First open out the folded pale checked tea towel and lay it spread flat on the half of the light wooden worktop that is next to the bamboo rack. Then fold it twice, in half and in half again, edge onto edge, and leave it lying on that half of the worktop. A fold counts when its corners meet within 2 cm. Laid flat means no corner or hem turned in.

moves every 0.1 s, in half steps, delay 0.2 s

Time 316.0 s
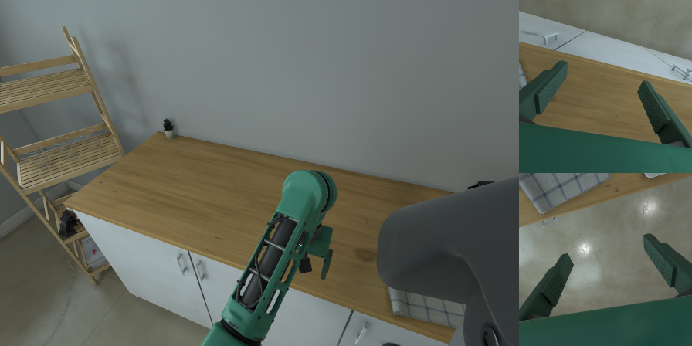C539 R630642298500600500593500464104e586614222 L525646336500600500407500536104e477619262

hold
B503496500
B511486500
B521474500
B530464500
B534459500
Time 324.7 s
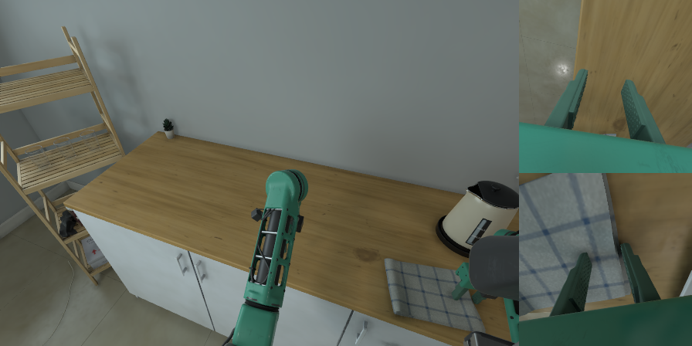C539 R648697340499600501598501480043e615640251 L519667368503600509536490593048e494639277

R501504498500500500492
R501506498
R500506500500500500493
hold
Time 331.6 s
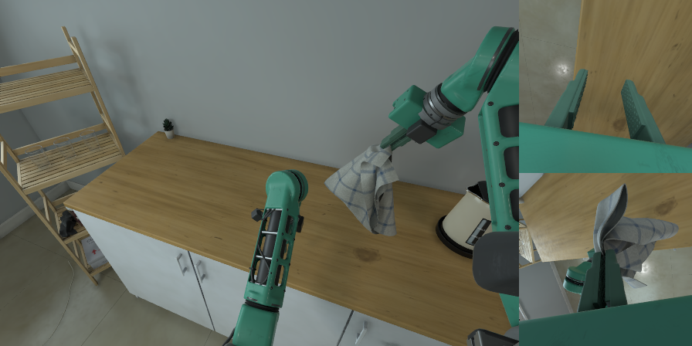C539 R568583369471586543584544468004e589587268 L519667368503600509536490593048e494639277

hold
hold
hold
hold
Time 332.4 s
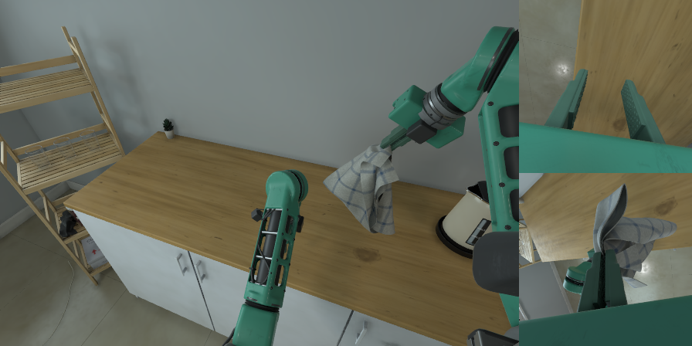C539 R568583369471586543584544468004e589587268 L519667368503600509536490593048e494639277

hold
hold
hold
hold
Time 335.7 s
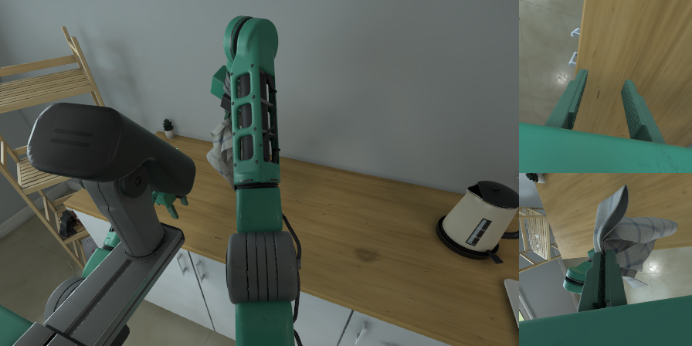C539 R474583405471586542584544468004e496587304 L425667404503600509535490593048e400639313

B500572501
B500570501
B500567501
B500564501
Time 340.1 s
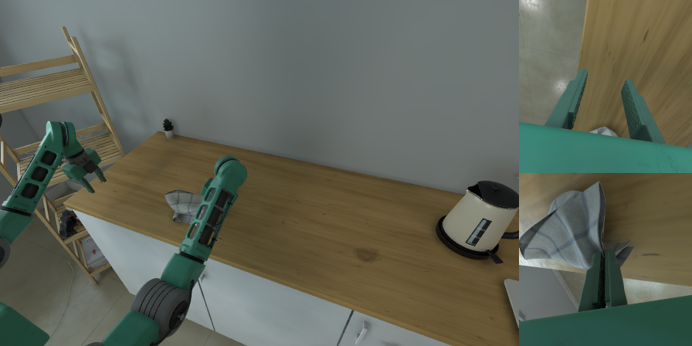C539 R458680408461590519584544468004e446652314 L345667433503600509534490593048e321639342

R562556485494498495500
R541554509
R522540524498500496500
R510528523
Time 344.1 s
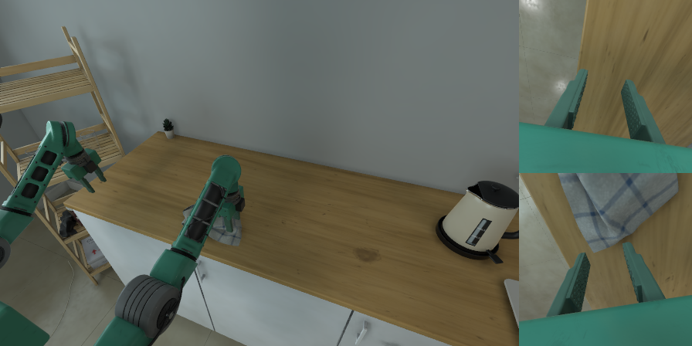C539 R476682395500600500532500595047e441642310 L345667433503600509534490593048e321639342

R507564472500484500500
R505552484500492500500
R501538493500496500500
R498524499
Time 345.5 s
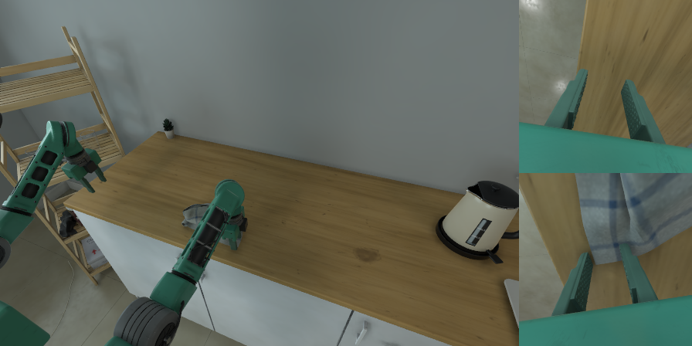C539 R478698389500600501521499598038e440652303 L345667433503600509534490593048e321639342

hold
R498508499497500500490
R500508497
R500508497499500502493
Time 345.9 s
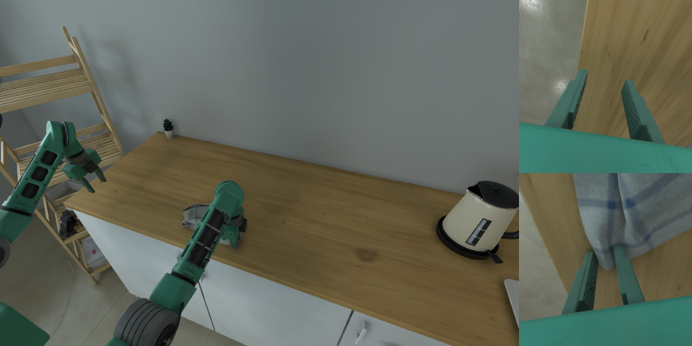C539 R477698389501600501522499598023e440652303 L345667433503600509534490593048e321639342

hold
R498508496500500500493
R500508497498500499493
R498508499
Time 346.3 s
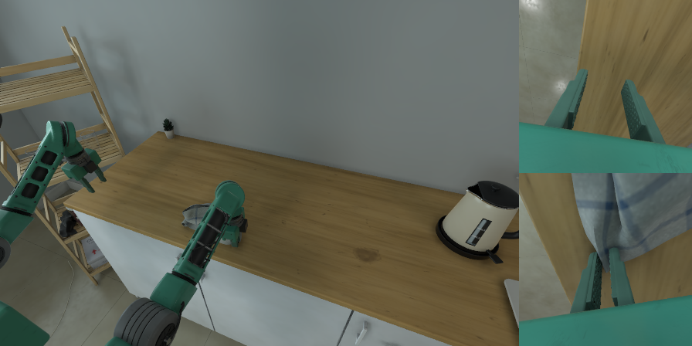C539 R478699389500600501521499598012e440652303 L345667433503600509534490593048e321639342

R498508499499500502495
R498510499
hold
R498510496
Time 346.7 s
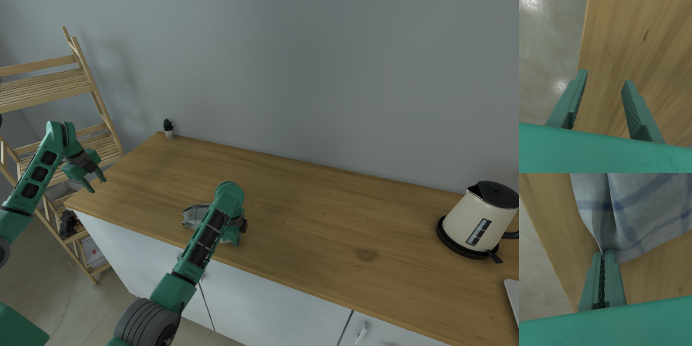C539 R478699389500600501521499598003e440652303 L345667433503600509534490593048e321639342

hold
hold
R497496498
R497478500
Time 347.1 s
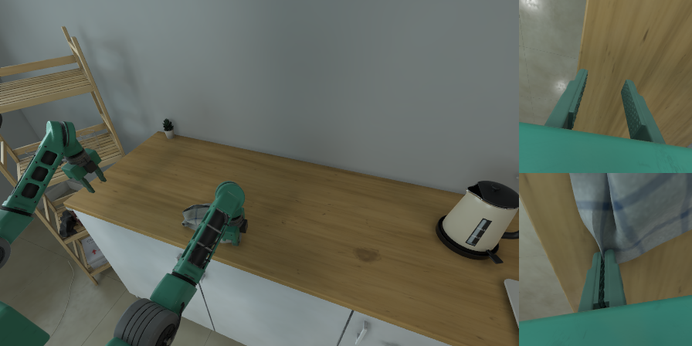C539 R478699389500600501521499598003e440652303 L345667433503600509534490593048e321639342

R498454503
R498438506
R498442506
R498456503
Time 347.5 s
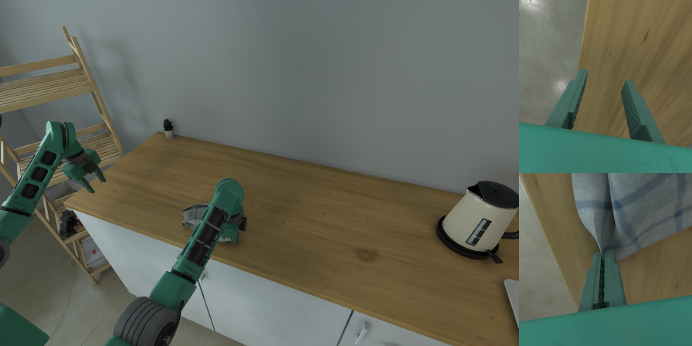C539 R477695389500600501521500598003e440650304 L345667433503600509534490593048e321639342

R499474502
hold
hold
hold
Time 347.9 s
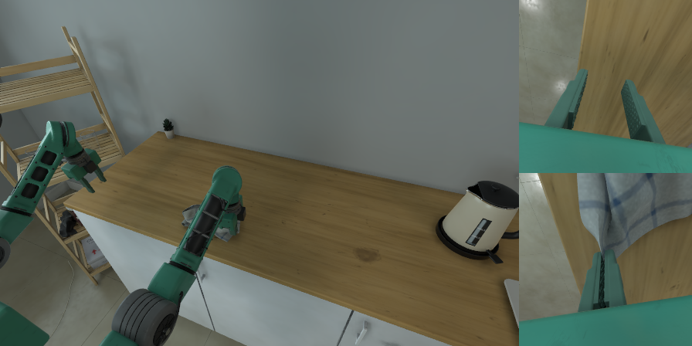C539 R477685390500600500521500598003e441645306 L345667433503600509534490593048e321639342

R487472507503502500500
R472442516507504501500
R462416526512504501500
R455408528513504503500
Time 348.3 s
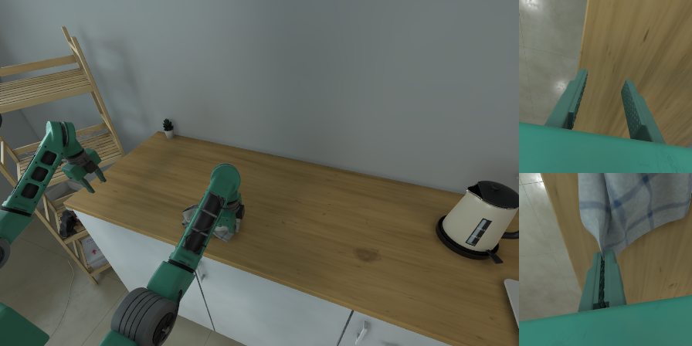C539 R475681391500600502522498597003e440645306 L345667433503600509534490593048e321639342

R454400530513504503500
R452402529512504504500
R452400529513506503500
R454402530513506503500
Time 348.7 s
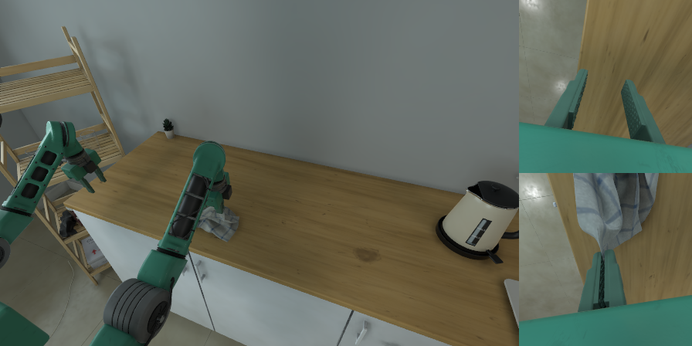C539 R464659398498599512526489596003e438636309 L345667433503600509534490593048e321639342

R452400529513504503500
R452400529513504503500
R451400530515506504500
R448404531515506504500
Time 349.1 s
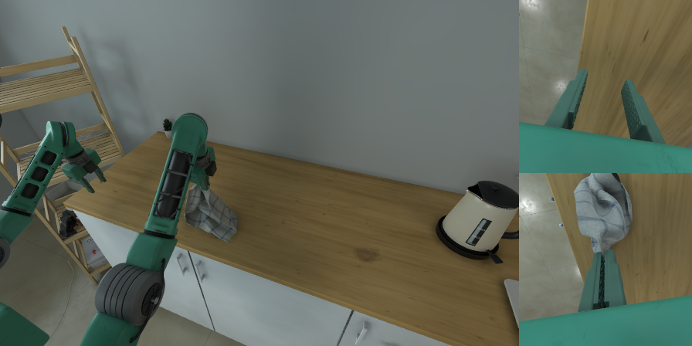C539 R456640403497598520529481594003e436629312 L345667433503600509534490593048e321639342

R447404529515504504500
R447406529513504503500
R445404528514506501500
R445404528516506502500
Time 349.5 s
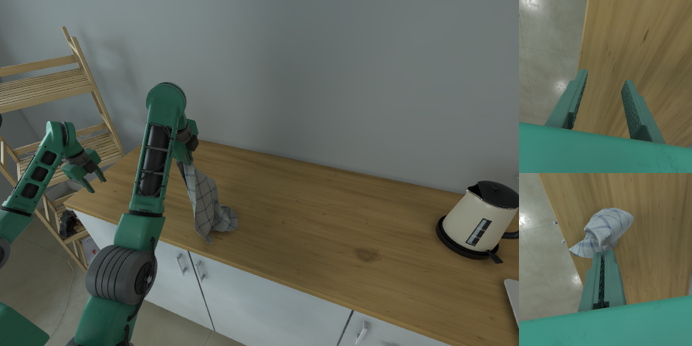C539 R443617411496595531534472590003e432616319 L345667433503600509534490593048e321639342

R444404530516504502500
R447404529515504504500
R447406529515504504500
R445404528516504502500
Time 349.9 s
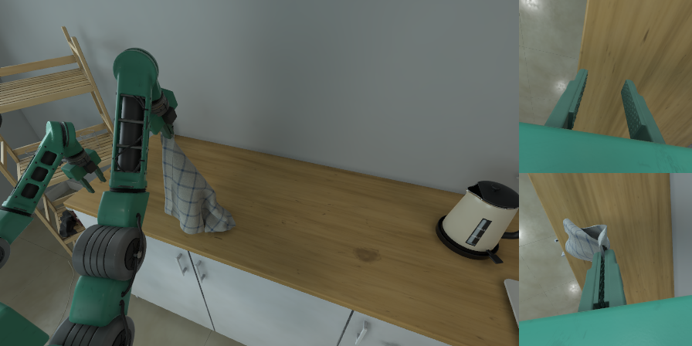C539 R433599416496592540537464586003e428609323 L345667433503600509534490593048e321639342

R445406528516506502500
R444404530516506502500
R445404531516504502500
R449406529516504502500
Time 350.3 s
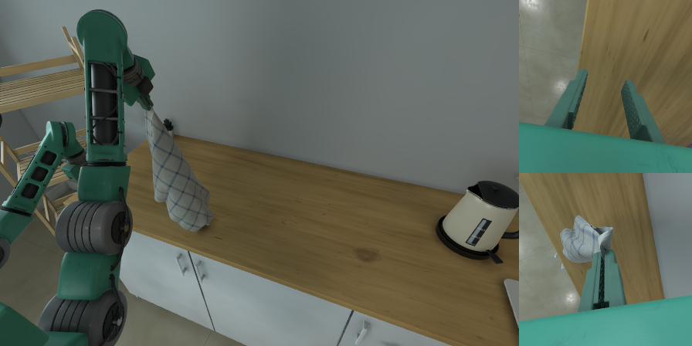C539 R421579422496587549541457580003e423597328 L345667433503600509534490593048e321639342

R453416524513504503500e475420480
R461432520512504501500
R472450516509504502500
R482470514507502501500
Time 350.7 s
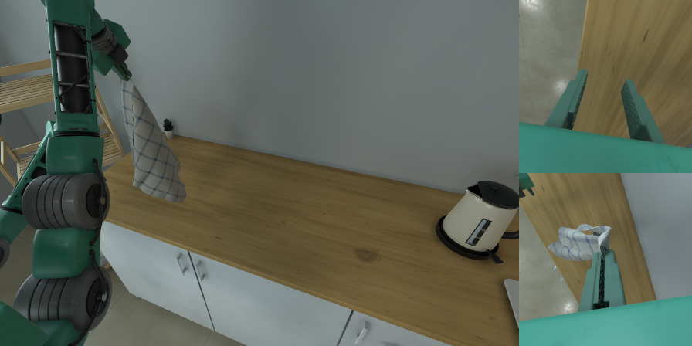C539 R410559428496582557544450574003e416577328 L345666433503599510534490593048e321638342

R491482505
hold
hold
hold
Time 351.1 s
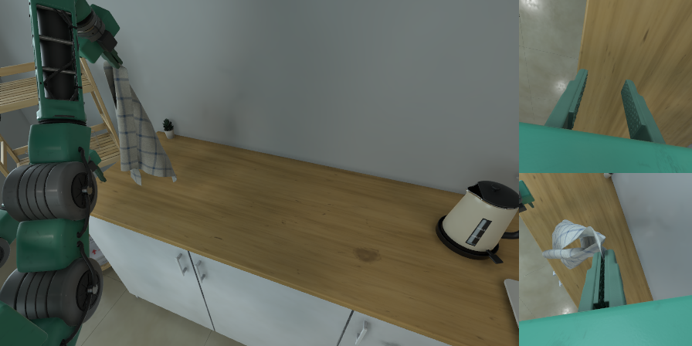C539 R407555430497580560545448572003e415573328 L345667433503600509534490593048e321639342

hold
hold
hold
hold
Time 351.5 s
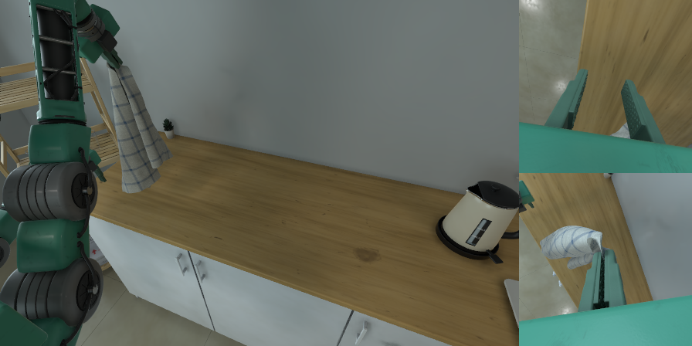C539 R407555430497580560545448572003e415574328 L345667433503600509534490593048e321639342

hold
hold
hold
hold
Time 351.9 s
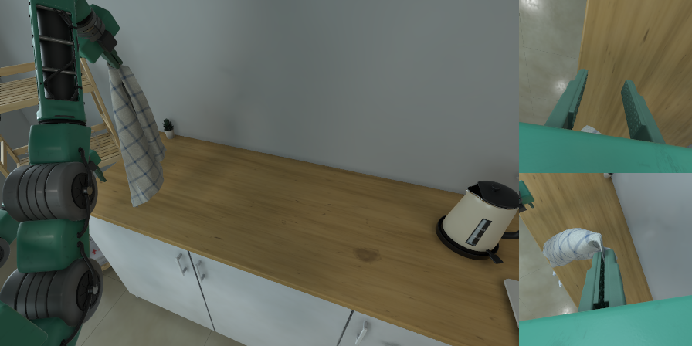C539 R407555430497580560545448573003e415574328 L345667433503600509534490593048e321639342

hold
hold
hold
hold
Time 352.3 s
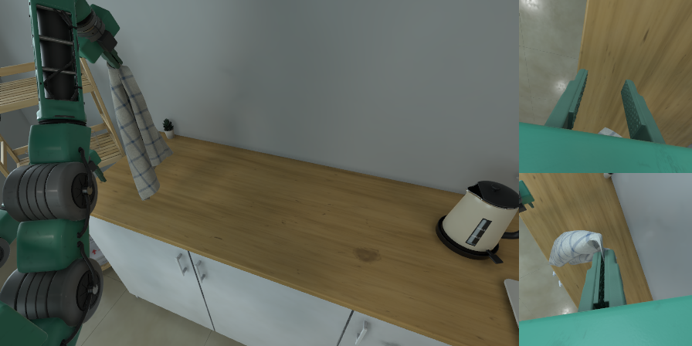C539 R407555430497580560545448573003e415574328 L345667433503600509534490593048e321639342

hold
hold
hold
hold
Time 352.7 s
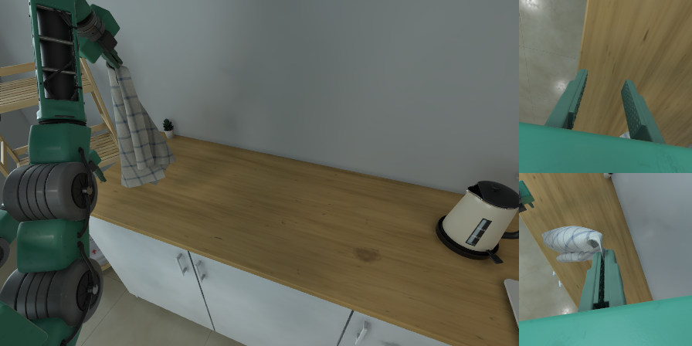C539 R407555430497580560545448573003e415574328 L345667433503600509534490593048e321639342

hold
hold
hold
hold
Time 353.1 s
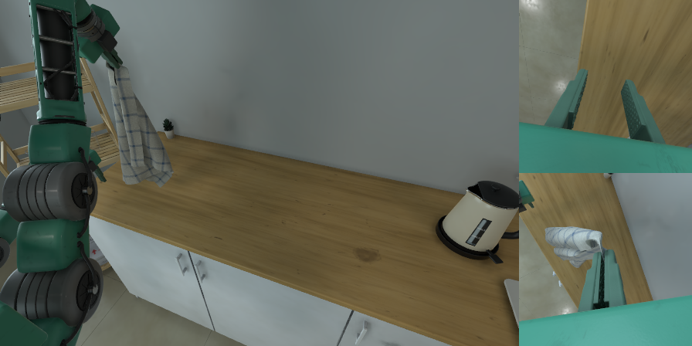C539 R407555430497580560545448573003e415574328 L345667433503600509534490593048e321639342

hold
hold
hold
hold
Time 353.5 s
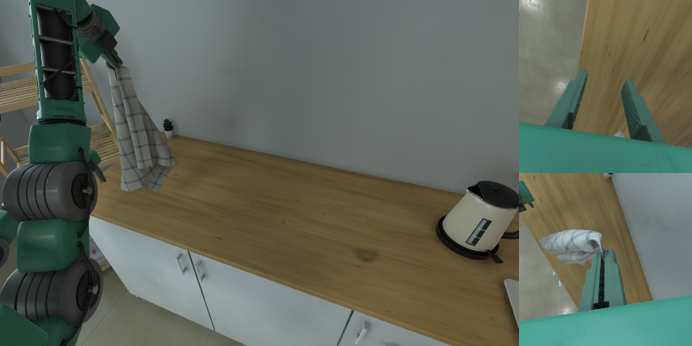C539 R407555430497580560545448573003e415574328 L345667433503600509534490593048e321639342

hold
hold
hold
hold
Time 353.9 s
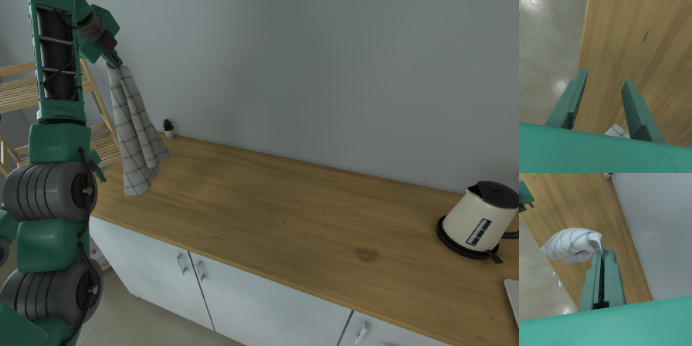C539 R407555430497580560545448573003e415574328 L345667433503600509534490593048e321639342

hold
hold
hold
hold
